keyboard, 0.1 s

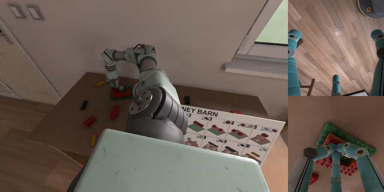R -210 594 651, 0 100 0, 99 0 13, 0, tips 0 -8 147, 7 4 146, -7 4 146. L -154 315 -667, 0 100 0, 21 0 98, 142, tips 0 82 147, 71 -41 147, -71 -41 147. Base. Head -78 47. Camera 1401, 0 73 68, 100 0 0

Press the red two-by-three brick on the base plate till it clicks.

R> f5 x1 index -1 -1 0 middle 1 0 0 L> s1
